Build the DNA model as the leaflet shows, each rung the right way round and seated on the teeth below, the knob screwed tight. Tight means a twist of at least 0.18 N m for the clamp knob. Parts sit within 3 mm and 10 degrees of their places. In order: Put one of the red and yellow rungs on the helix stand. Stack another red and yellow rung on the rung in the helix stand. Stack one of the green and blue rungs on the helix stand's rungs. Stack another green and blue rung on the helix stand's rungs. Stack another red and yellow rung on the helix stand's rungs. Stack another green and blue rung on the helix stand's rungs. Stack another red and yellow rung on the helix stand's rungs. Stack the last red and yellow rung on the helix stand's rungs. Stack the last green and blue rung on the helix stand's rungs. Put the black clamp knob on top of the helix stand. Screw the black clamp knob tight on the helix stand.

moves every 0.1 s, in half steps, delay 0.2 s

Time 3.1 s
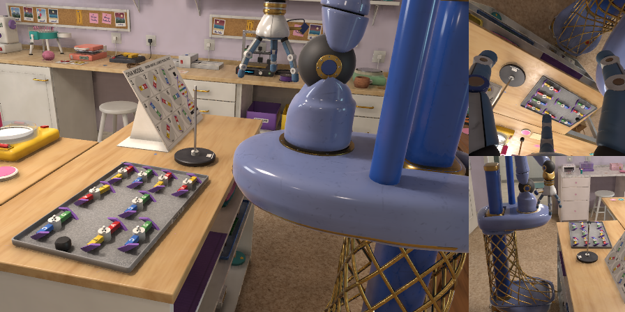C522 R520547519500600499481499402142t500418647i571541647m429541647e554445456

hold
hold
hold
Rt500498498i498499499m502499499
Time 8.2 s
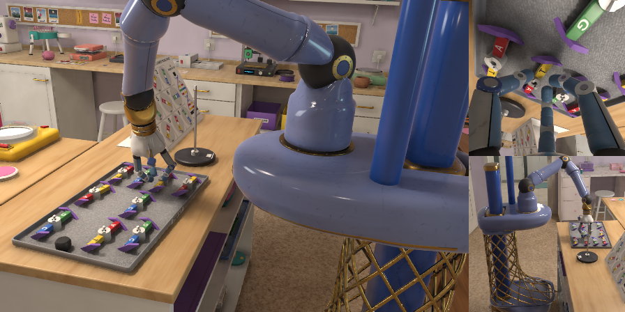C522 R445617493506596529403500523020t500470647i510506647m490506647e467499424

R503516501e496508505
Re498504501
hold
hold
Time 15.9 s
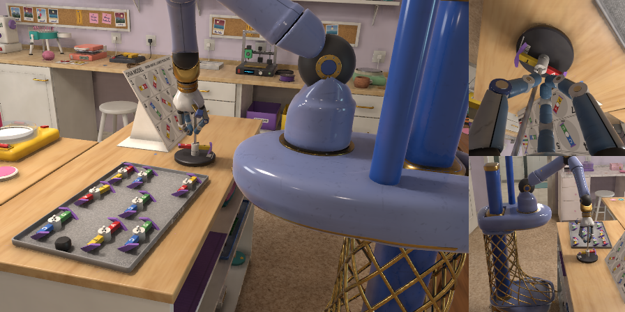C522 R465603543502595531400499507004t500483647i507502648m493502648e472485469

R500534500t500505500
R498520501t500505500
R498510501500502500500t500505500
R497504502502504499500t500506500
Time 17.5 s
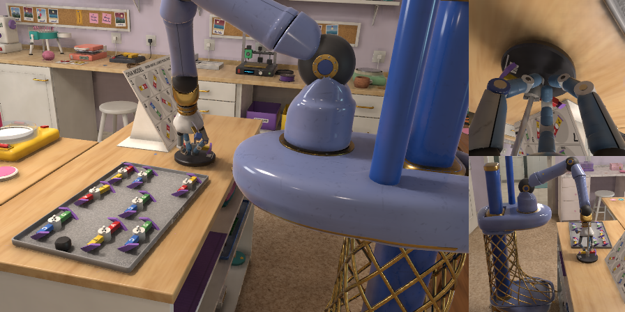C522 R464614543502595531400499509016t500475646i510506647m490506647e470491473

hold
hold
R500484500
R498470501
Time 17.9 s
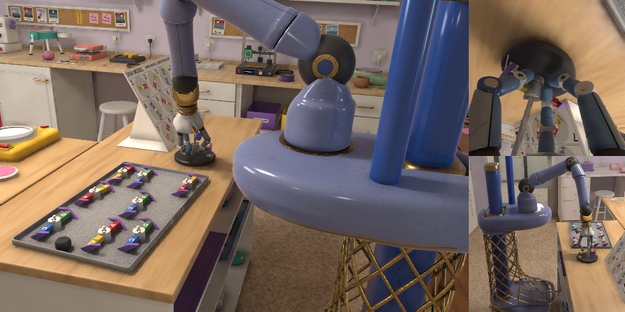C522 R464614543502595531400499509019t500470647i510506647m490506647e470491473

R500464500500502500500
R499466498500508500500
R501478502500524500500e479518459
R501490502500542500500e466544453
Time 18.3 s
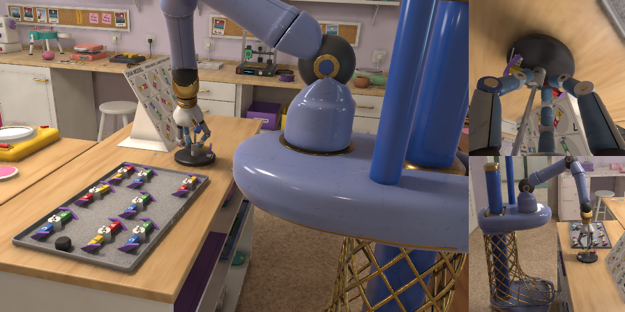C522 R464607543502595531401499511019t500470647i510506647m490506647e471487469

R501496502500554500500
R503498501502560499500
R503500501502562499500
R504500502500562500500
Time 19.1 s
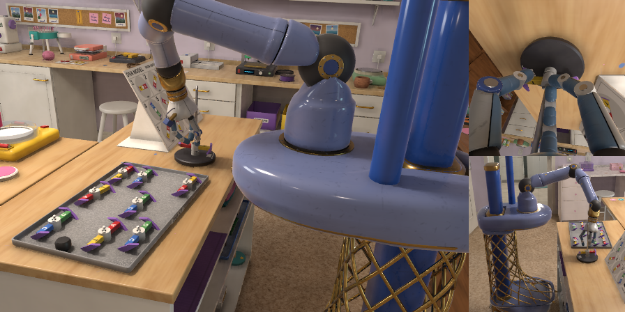C522 R465606543525595519443499582019t500470647i510506647m495509645e461508460

R512504505498564501500m486495504
R510502506498564501500m483496505
R510502506499562503500m483499505
R509500504499562503500m487502504e506518538
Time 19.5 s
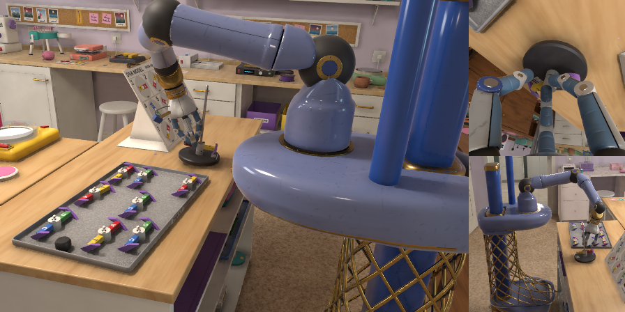C522 R467606543532595505488499599020t500470647i510506647m487503647e460515467

R511502503499562503500m496506501e507518535
R509502504499564503500m508509498
R510502506499564503500
R508500507499562503500
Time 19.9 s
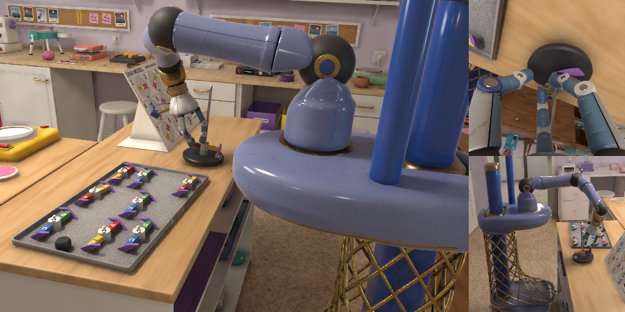C522 R468606542530595489540498591024t500470647i510506647m483507649e462518474

R508500507499562503500m503504499
R507500505499562503500m503503499e513502534
R507500505499562503500m503504498e512504528
R507500505500562504500m503503499e510500522
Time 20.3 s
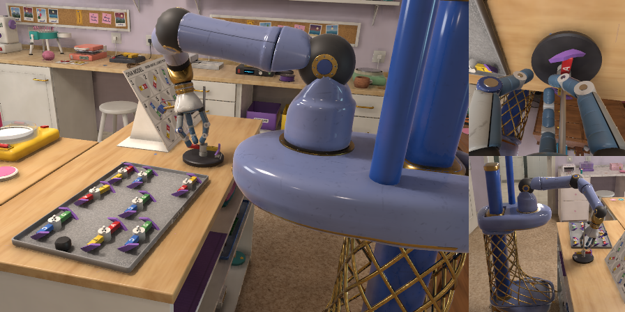C522 R469606543523595478574498567023t500470647i510506647m488512647e464519481

R508500502500562504500m502502499
R508500502499562503500
R506500503499562503500
R508500502500562504500
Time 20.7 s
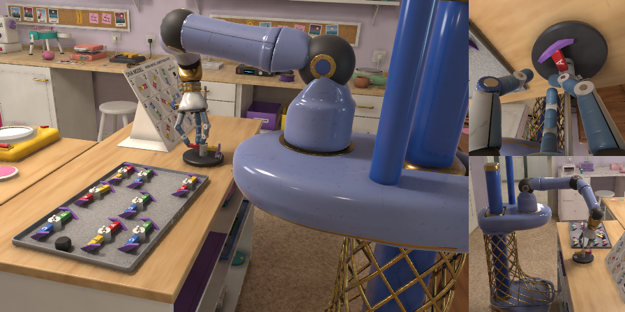C522 R469606543510595471596497526023t500470647i510506647m491515646e466519485

R510502501500562504500e506492510
R509502499502564503500e502492503
R509504499502564503500i500502500e502486499
R508504498502562503500i499506500e501486497
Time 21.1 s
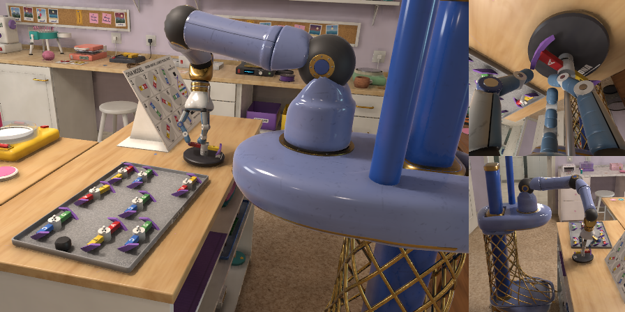C522 R470606544494595470596498473023t500470647i511502646m491515646e467517487

R510504497502562503500i499511501e499488494
R510504497502564503500i501514502
R510506494501564502500i504516504
R509506492501564502500i508518506
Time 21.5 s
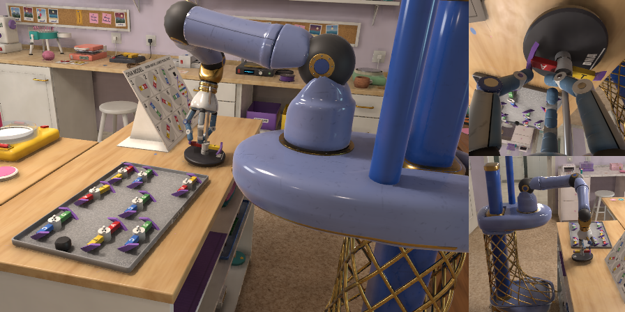C522 R470606545482595476578499437022t500470647i509499644m491515646e467514486

R509504492503564501500i508518506e492488479
R510502494502564499500i507518505e491492477
R507500496503564501500i501513502e492488474
R502500496503562501500i496503499e492488474
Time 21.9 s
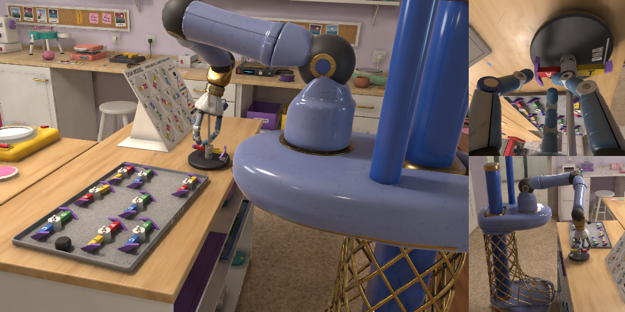C522 R472607544473596487540499408030t500470647i515514650m491515646e466511483

R501500497502560499500i495498498
R502502499501558497500
R502502499501546497500i497499499e492496474
R502502499501534497500
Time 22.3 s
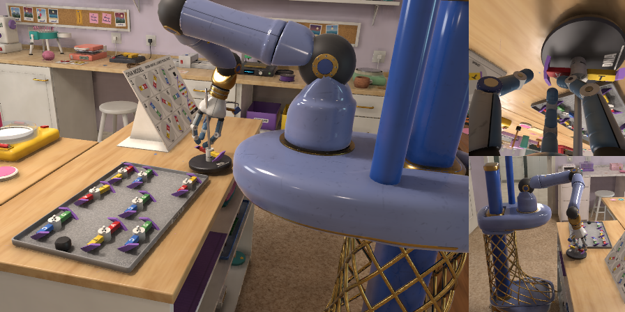C522 R473606545469595502492499400029t500470647i513516649m491515646e465508478

R500504500500518496500
hold
R497504499501502497500
R496504498
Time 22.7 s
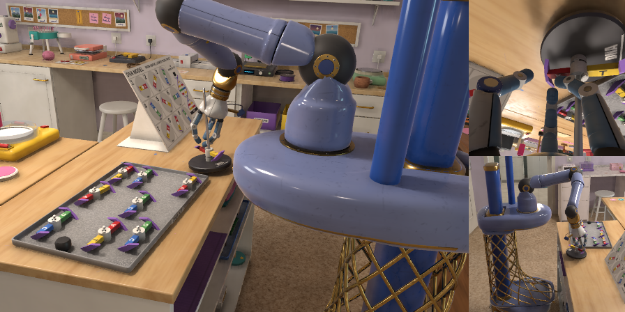C522 R474606545470595505481499402028t500470647i511515649m491515646e464508476

hold
R495506499
R495516499500502496500
R495528499500502493500
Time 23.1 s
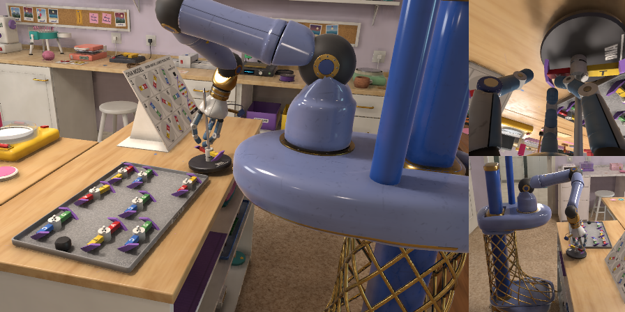C522 R473606545470595505480499402028t500470647i511515649m491515646e464508476

R495534499
R494536497
R494532497
hold
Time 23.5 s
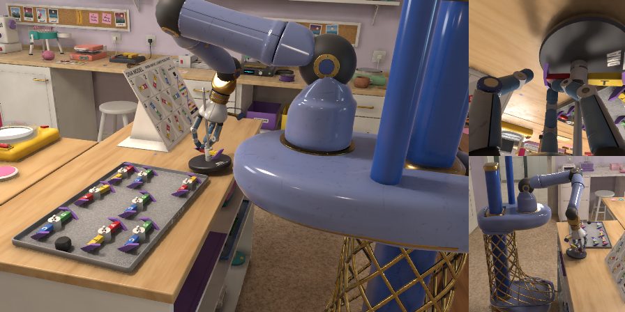C522 R474610545471596505480499402026t500470647i503514645m490515646e464510477

Rm502500499
hold
Rt500504500i506491502m499491500
Rt500506500i504490502m501490500
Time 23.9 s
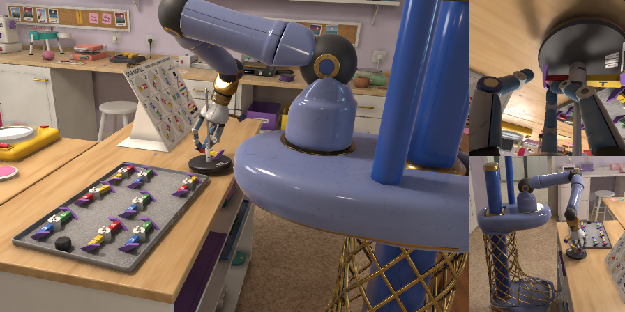C522 R475610545470595503481497402026t500470647i502514645m489515647e465510478

Rt500506500
Rt500506499i502495502m502495500
Rt500506500m501495501
Rt500506500
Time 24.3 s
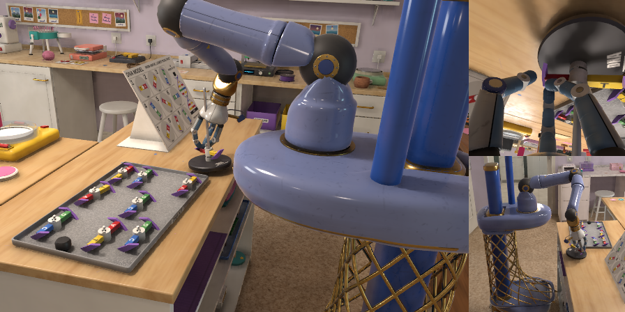C522 R474611545469595503481497402011t500476647i502503644m490509646e465510478

Rt500505500m501496501
Rt500505500m502496501
Rt500505500
Rt500505500m502495501
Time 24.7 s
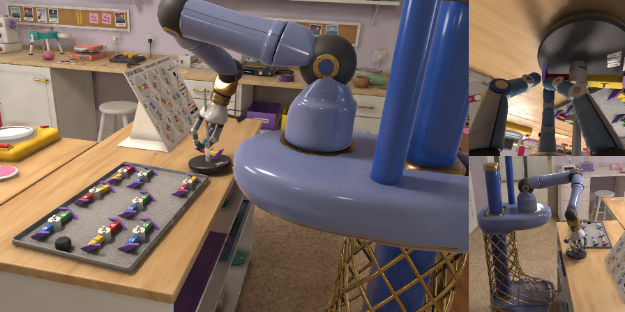C522 R474611545469595503481497402005t500483647i502501645m491509646e465510479

Rt500505500
Rt500505500
Rt500506500m502495501
Rt500492498i507504501m497495501
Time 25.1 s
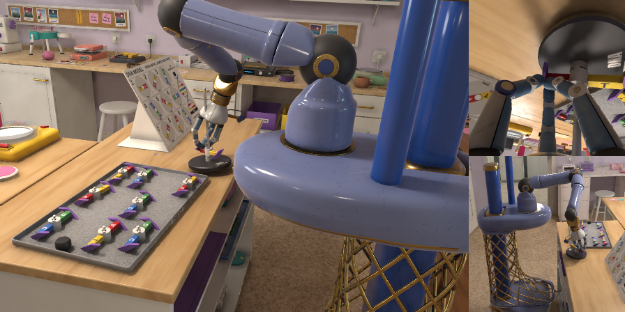C522 R474611545469595503481497402002t500488647i503501645m492509646e465510479

Rt500492498i507504501m495492501
Ri507504501m493491501
Rt500487501i509506503m493491502
Rt500488501i510508504m493490502
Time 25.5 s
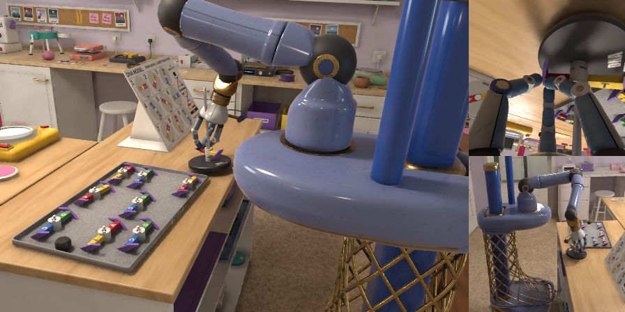C522 R474611545469595503481497402008t500482646i505502644m491508646e465510479

Ri512509506m494490502
Ri513509506m495490501
Ri513509506m495493502
Ri514507506m497501502
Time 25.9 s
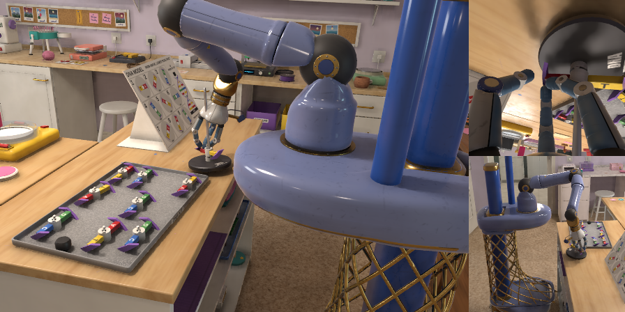C522 R474611545469595503480497402016t500470647i505505643m489499646e465510479

Ri515505506m502507500
Ri517503506m504509499
Ri518501506m505511498
Ri518500506
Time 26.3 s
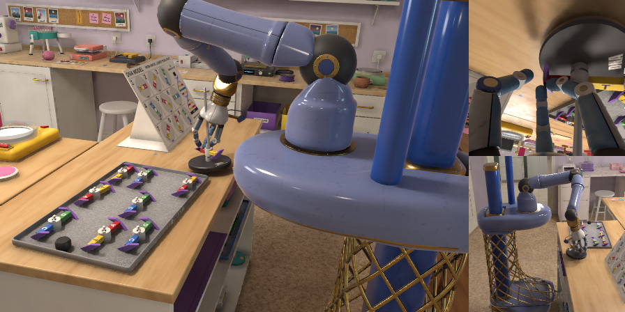C522 R474611545470595504480498402017t500470647i505505643m487500646e464510478

R493516495i518499506m503512500e491518484
R493510495i518499506m501512503
R498504497
R505498497i516502506m498502503
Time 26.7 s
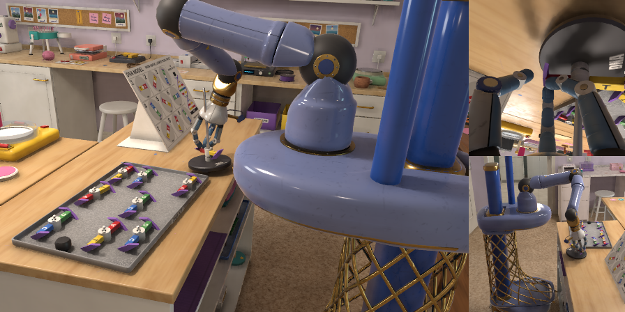C522 R473611545470595504480498402017t500470647i507502642m493510645e464511477

R510492497i512506506m497494501
R513490499i507510505m498491500
R514490501i499510503
R512492500i493503500m500496499
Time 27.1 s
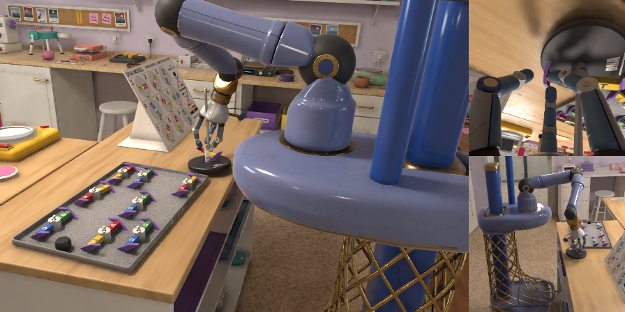C522 R476609544471596505480499402027t500470647i519505648m490510648e464509476

R509496499i492498498
Ri494496498
hold
Ri498498499
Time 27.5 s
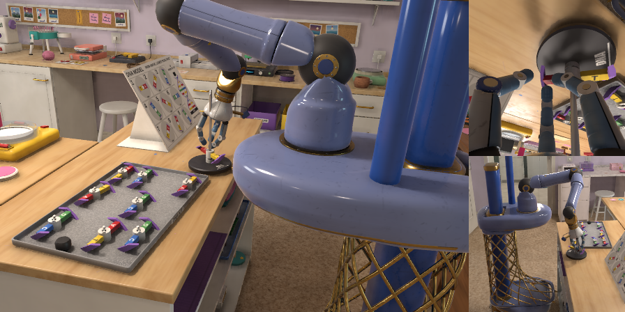C522 R478608544472596506480500402021t500470647i512508647m490506647e464508477

hold
R499496503
R500488504
R504480507
R505476509e503492501
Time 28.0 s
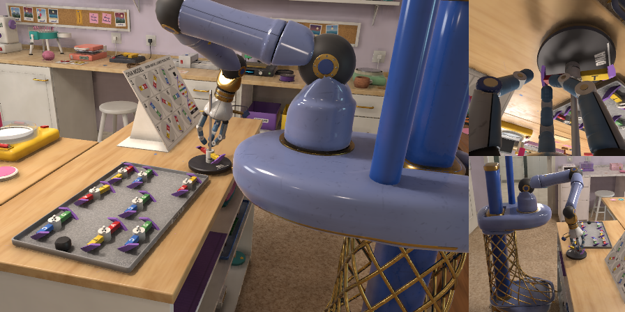C522 R478606545472596506480500402020t500470647i510506647m490506647e465507477

R506476510e503494501
R506480510
R507484508
R504492502
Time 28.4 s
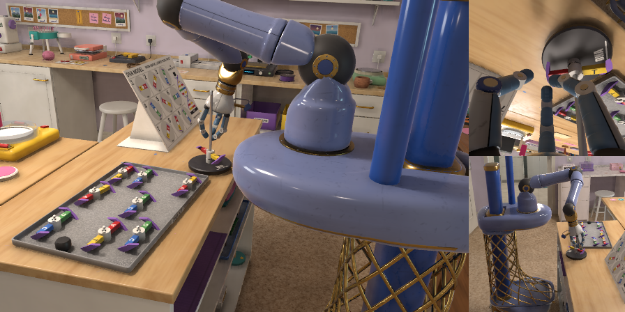C522 R479601547473596506480500402020t500470647i510506647m490506647e465505477

hold
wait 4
R500502500
hold
hold
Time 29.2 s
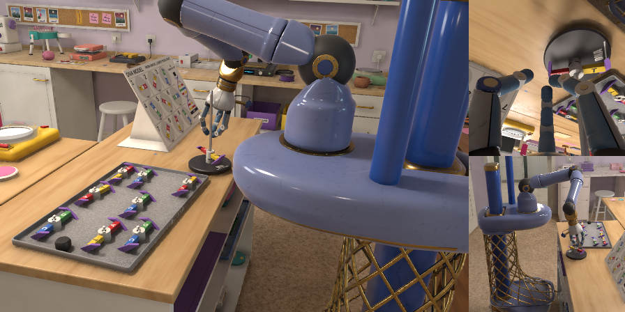C522 R480601547473596506480500402020t500470647i510506647m490506647e466505477

hold
R498502513500494500500
R497506523500484500500
R499506522500468500500
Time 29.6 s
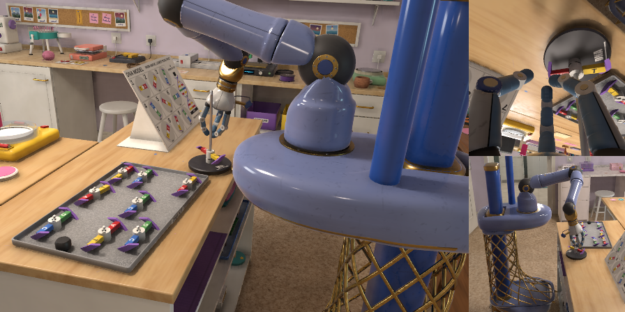C522 R479601549473596505482500402020t500470647i510506647m490506647e466505478

R498504513500454500500e510516533
R496504509499446503500e508520530
R498504508499446503500
R500502507500446500500
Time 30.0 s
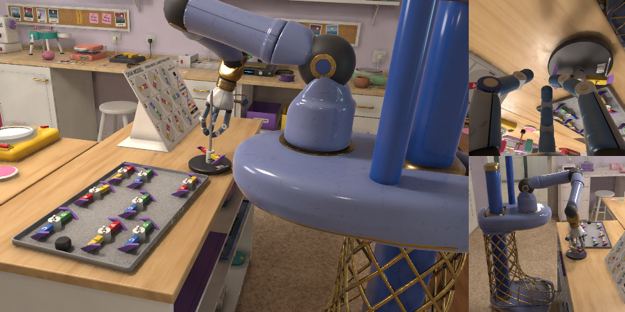C522 R478602551472596496513499401020t500470647i510506647m490506647e468509485

R498502504500446500500
R497502502500444500500
R498502504500446500500e507518519
R497500502499446503500
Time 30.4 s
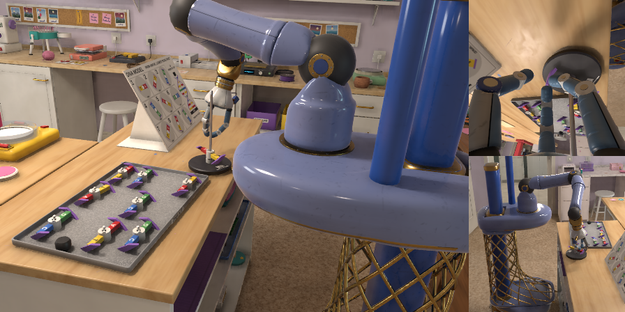C522 R478603552477596485553499415020t500470647i510506647m490506647e470510491

R496500500499446503500
R497502499500446500500
R496504498500446500500e499514503
R498502497500446500500
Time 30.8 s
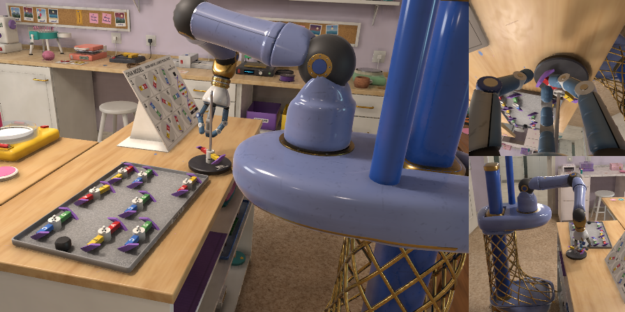C522 R478603552484596476583500445020t500470647i510506647m490506647e472513494

R498502497500446500500
R498502497500446500500
R497502495500446500500e494510494
R498502492500446500500
